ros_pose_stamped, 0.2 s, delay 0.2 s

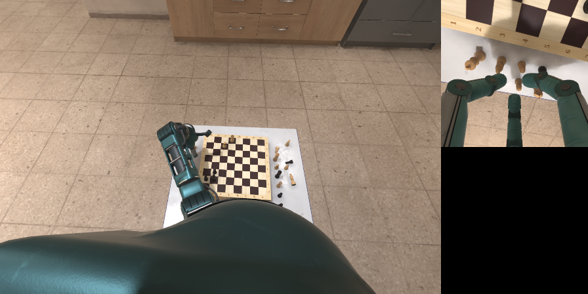R 462 300 492, 0 0 -100, -100 2 0, 26, tips 0 -21 152, 18 10 152, -18 11 153. Camera 94 23 1264, 49 17 -86, 34 -94 0
pose: {position: {x: 0.4618, y: 0.3002, z: 0.4923}, orientation: {x: -0.699, y: 0.715, z: -0.001, w: 0.003}}
gripper: {position: 0.0255}
thumb: {thumb_x: 0.0000, thumb_y: -0.0211, thumb_z: 0.1523}
index: {index_x: 0.0182, index_y: 0.0105, index_z: 0.1523}
middle: {middle_x: -0.0183, middle_y: 0.0106, middle_z: 0.1527}

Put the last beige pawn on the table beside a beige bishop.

pose: {position: {x: 0.5191, y: 0.2288, z: 0.5105}, orientation: {x: -0.700, y: 0.714, z: -0.001, w: 0.000}}
gripper: {position: 0.0257}
thumb: {thumb_x: 0.0000, thumb_y: -0.0206, thumb_z: 0.1523}
index: {index_x: 0.0180, index_y: 0.0101, index_z: 0.1523}
middle: {middle_x: -0.0187, middle_y: 0.0102, middle_z: 0.1527}
